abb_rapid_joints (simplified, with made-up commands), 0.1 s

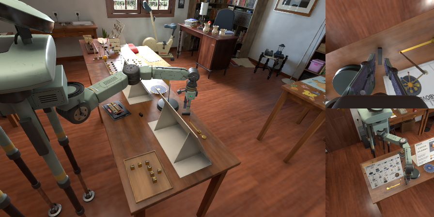R joints -31 99 95 58 -100 -90 -5, 888 28 65, 0 0 -100, -36 -93 0, 23. Torso joints 613. Base. Camera 307 -720 746, 37 71 -60, 90 -42 6
MoveAbsJ [-31.2,98.8,95.4,57.5,-100.4,-90.2,-4.9], v10, fine, tool0;
g_MoveTo 22.5;
Set_torso [612.8];
Set_base [0.0,0.0,0.0];

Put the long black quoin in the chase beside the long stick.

MoveAbsJ [-31.3,98.3,95.5,57.8,-100.0,-89.8,-5.1], v40, fine, tool0;
g_MoveTo 23.1;
Set_base [-0.3,-0.1,0.0];
